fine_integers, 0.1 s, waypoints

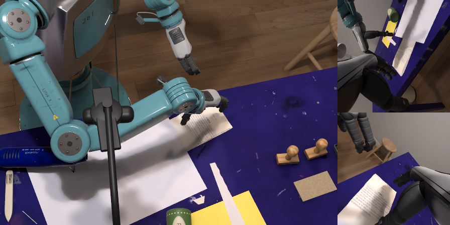R 537 -56 836, 0 -2 -100, 52 85 -2, 96, tips 15 -12 123, 21 104 125, 4 106 126. L 421 79 839, 34 26 -90, -72 69 -7, 59, tips 15 -10 124, 21 -84 126, 4 -85 125. Camera 720 -727 2065, -19 45 -88, 87 50 7
53692,-5592,83580,8490,30223,-383,9600,1547,-1243,12264,2110,10386,12486,390,10610,12555,42135,7904,83903,-10867,24844,1495,5936,1529,-983,12450,2109,-8384,12551,420,-8454,12513

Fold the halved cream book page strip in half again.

52814,-6371,83579,8367,30298,0,9600,1557,-1256,12261,2109,10572,12481,396,10606,12560,42833,11763,84075,-10885,24841,1564,5919,1506,-957,12449,2108,-8344,12570,420,-8438,12511
